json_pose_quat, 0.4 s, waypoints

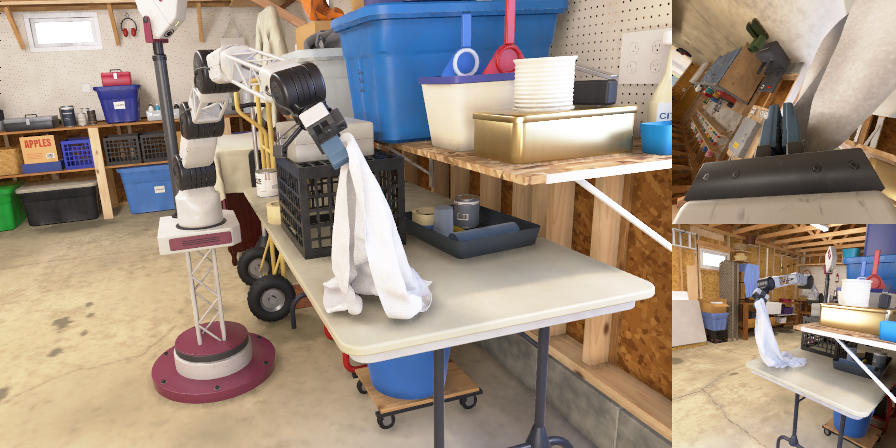R 284 -1283 1114, 25 -66 -71, 42 74 -53, 3. Camera -2 -2274 1270, 25 93 -27, 96 -28 -6
{"arm": {"position": [0.284, -1.283, 1.114], "rotation": [0.193, 0.159, 0.912, -0.326], "gripper": 0.003}}

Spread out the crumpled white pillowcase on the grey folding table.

{"arm": {"position": [0.288, -1.283, 1.119], "rotation": [0.190, 0.161, 0.910, -0.331]}}
